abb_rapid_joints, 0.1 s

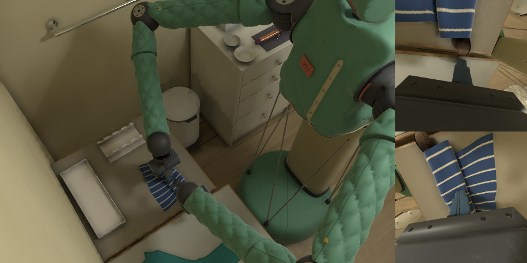R joints 66 48 -96 112 70 -63 -24, 642 -149 830, 0 21 -98, 100 0 0, 0. L joints 83 27 -118 105 94 -60 -15, 593 7 821, -29 -10 -95, -96 0 29, 0. Torso joints 797. Base. Camera 908 455 2224, -29 -44 -85, -84 55 0
T_ROB_R: MoveAbsJ [66.4,48.2,-96.2,112.2,70.2,-63.5,-23.7], vmax, fine, tool0;
T_ROB_R: g_MoveTo 0.0;
T_ROB_L: MoveAbsJ [82.9,27.1,-117.9,105.4,93.5,-59.7,-14.6], vmax, fine, tool0;
T_ROB_L: g_MoveTo 0.0;
Set_torso [796.5];
Set_base [0.0,0.0,0.0];

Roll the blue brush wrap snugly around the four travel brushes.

T_ROB_R: MoveAbsJ [66.3,48.1,-96.3,112.1,70.2,-63.5,-23.7], vmax, fine, tool0;
T_ROB_R: g_MoveTo 4.5;
T_ROB_L: MoveAbsJ [83.0,26.4,-118.3,105.5,92.2,-59.6,-13.6], vmax, fine, tool0;
